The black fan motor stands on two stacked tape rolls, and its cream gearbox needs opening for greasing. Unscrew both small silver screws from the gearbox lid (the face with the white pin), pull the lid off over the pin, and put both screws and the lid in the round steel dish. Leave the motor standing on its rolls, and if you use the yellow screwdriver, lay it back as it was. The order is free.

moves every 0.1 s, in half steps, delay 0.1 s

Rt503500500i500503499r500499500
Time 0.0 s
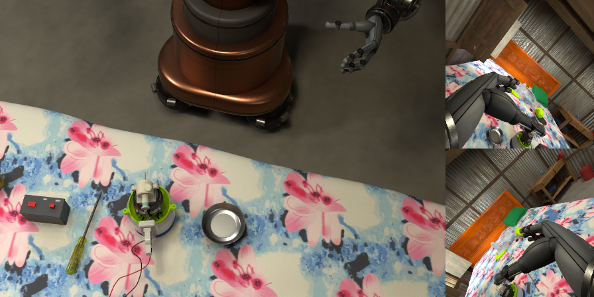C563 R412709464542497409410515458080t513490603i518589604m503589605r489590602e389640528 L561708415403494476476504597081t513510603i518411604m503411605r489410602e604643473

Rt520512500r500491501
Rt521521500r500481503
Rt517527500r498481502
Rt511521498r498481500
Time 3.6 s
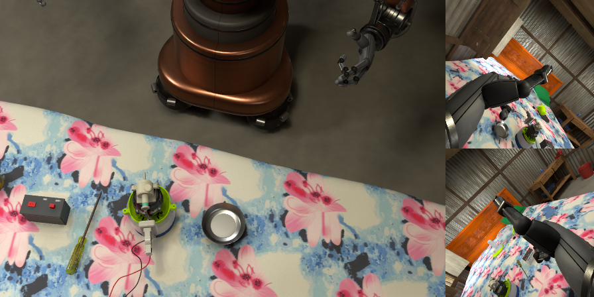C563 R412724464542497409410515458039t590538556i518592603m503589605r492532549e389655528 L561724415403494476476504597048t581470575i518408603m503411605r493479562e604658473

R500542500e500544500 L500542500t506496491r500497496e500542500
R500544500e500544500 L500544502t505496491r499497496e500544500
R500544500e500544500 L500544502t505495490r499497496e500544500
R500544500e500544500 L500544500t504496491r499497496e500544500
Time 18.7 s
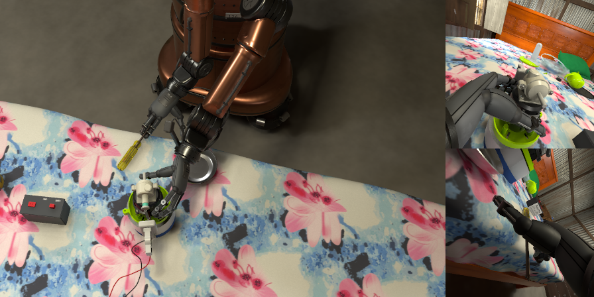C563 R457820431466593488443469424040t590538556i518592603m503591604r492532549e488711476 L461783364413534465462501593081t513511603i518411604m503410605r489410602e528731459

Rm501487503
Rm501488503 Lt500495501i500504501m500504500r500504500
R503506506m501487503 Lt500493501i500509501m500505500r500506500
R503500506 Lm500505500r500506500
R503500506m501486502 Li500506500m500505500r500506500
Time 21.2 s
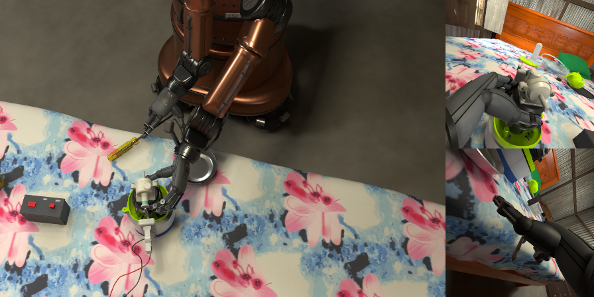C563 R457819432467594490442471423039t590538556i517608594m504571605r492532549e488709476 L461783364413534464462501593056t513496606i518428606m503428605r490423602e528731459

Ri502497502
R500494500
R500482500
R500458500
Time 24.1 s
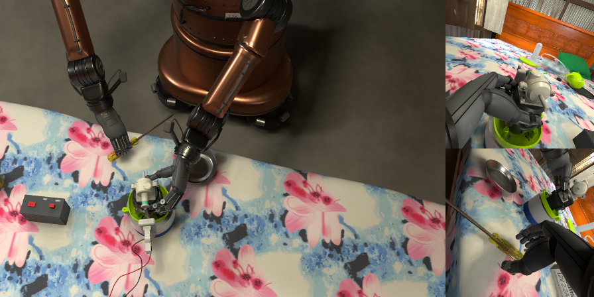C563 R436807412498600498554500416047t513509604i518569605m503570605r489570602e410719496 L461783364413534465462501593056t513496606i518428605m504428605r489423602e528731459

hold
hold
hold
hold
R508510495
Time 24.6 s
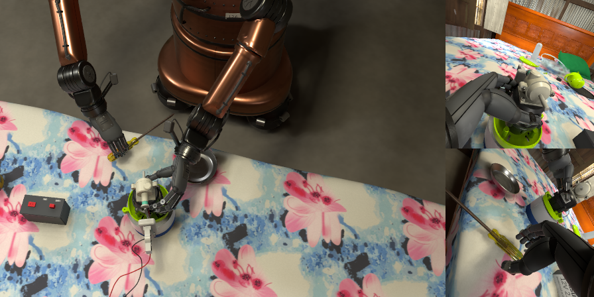C563 R434808411500600500560500420048t513509604i518569605m503570605r489570602e411727497 L461783364413534465462501593056t513496606i518428605m504428605r489423602e528731459

R514520495
R512522495
R506520497
R502518500
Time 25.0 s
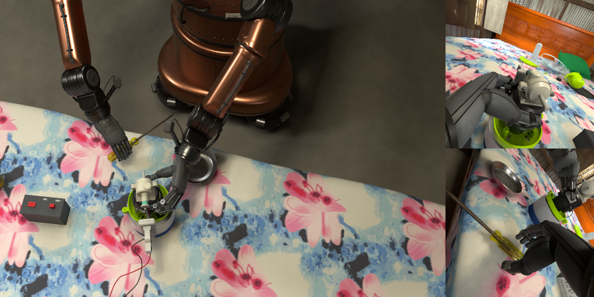C563 R436811410500600500560500420048t513509604i518569605m503570605r489570602e414730496 L461783364413534465462501593056t513496606i518428605m504428605r489424602e528731458

R502516500
R502510500
hold
hold
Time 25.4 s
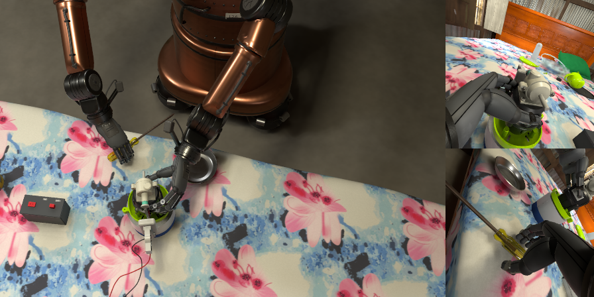C563 R437815410500600500560500420048t513509604i518569605m503570605r489570602e416732495 L461783364413534465462501593056t513496606i518428605m504428605r489424602e528731459

hold
R500500500
R500504500
R500506500
R500506500
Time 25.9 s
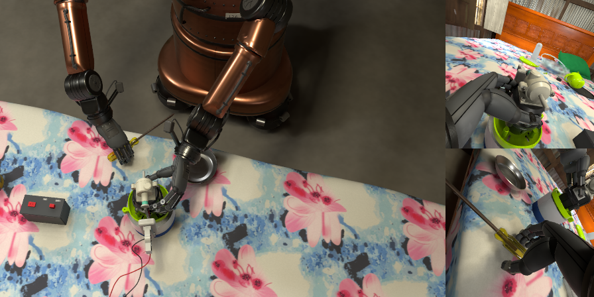C563 R437815410500600500560500420047t513509604i518569605m503569605r489570602e416733495 L461783364413534465462501593056t513496606i518428605m504428605r489424602e528731459

R500498502
R500498502i500501500
hold
hold
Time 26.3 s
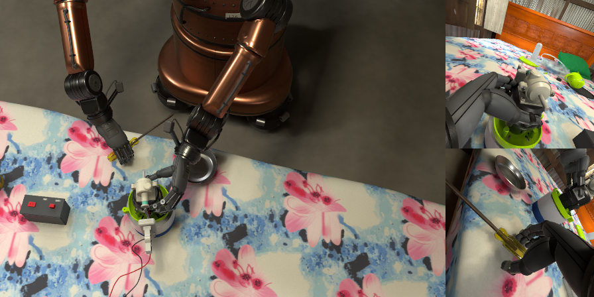C563 R437815410500600500560500420048t513509604i518570605m503570605r489570602e416733495 L461783364413534465462501593056t513496606i518428605m504428605r489424602e528731459

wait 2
Rt500505500i500495500m500495500r500495500
R500498500
Rt500505500i500495500m500495500r500495500
R500498500t500504500i500495500m500495500r500495500
Rt500504500i500495500m500495500r500495500
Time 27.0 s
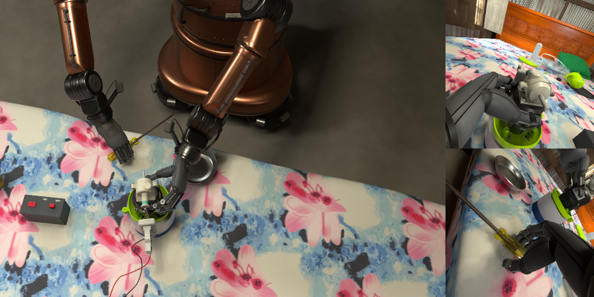C563 R437815410500600500560500420039t513513605i518565605m503565605r489566602e416733495 L461783364413534465462501593056t513496606i518428605m504428605r489424602e528731459

Rt500504500i500495500m500495500r500495500
Rt500504500i500495500m500495500r500495500
Rt500504500i500495500m500495500r500495500
Rt500504500i500495500m500495500r500495500
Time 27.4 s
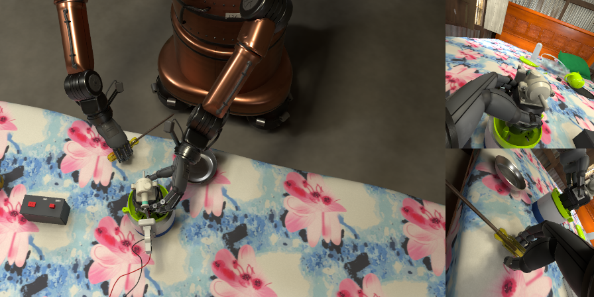C563 R437815410500600500560500420029t513517605i518559605m503559605r489560602e416733495 L461783364413534465462501593056t513496606i518428605m504428605r489424602e528731459

Rt500504500i500495500m500495500r500495500
Rt500505500i500495500m500495500r500495500
Rt500505500i500495500m500495500r500495500
R500496500t500507498i500496499m500498499r500494500
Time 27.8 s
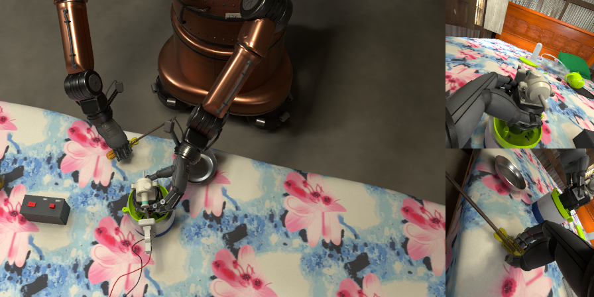C563 R437815410500600500560500420020t513521605i518554606m503554605r489554602e416733495 L461783364413534465462501593056t513496606i518428605m504428605r489424602e528731459

R500492500t502524491i499487495m500494497
R500492502t504538481i499480491m500490495r501494498
R500494502t505541477i499477488m501489494r501493497
Ri499475487m501487494r501492497
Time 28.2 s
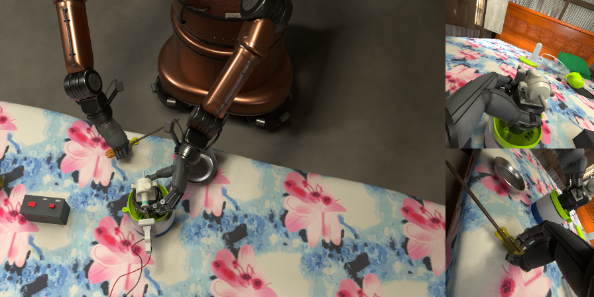C563 R437814410500600500560500420016t514524604i518553605m503552605r489551603e415732495 L461783364413534465462501593056t513496606i518428605m504428605r489424602e528731459

Rr501493497
Rt502539478i499474488r501494498
Rt507504499i500485496m501484491r502486493
Rt516495499i500483493r502485491
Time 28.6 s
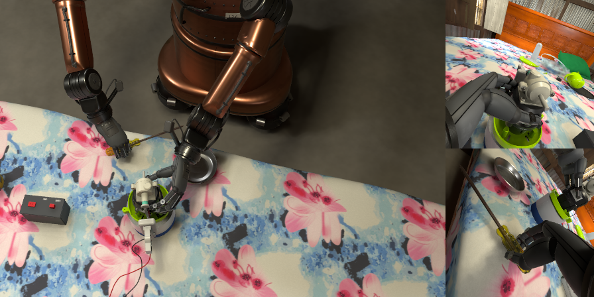C563 R437814410500600500560500420015t517525604i517553605m503551604r490548602e415731496 L461783364413534465462501593056t513496606i518428605m504428605r489424602e528731459

Rt515496498r501487493
Rt512504496m498494496r500494496
Rt507512495i500491496m499495497
Rt503518495i500492496
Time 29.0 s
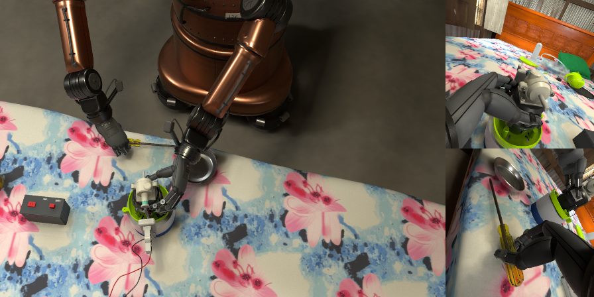C563 R437814410500600500560500420012t534515603i517541601m505537597r491533594e415731496 L461783364413534465462501593056t513496606i518428605m504428605r489424602e528731459

Rt501514496i499491495
Rt500510498i498490494m500499499
Rt499508498
Rt498507499
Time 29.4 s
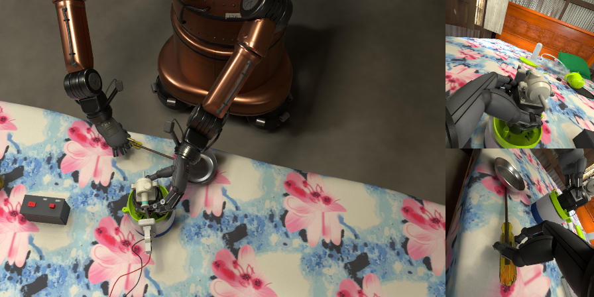C563 R437814410500600500560500420004t544520599i520539600m504534595r491532593e415731496 L461783364413534465462501593056t513496606i518428605m504428605r489424602e528731459

hold
hold
R492502501
R486506503
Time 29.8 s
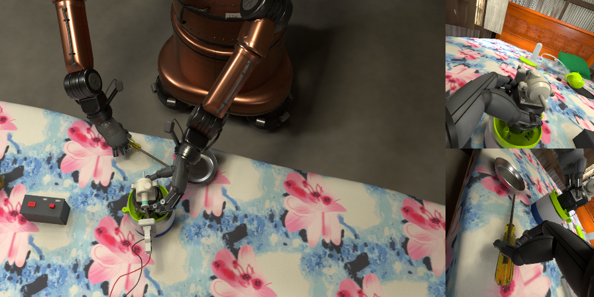C563 R437814410500600500560500420000t545522598i517536598m504533594r491532593e415731496 L461783364413534465462501593056t513496606i518428605m504428605r489424602e528731459

R490504503
R496500502
Lt503458491m499512498r501507500
hold
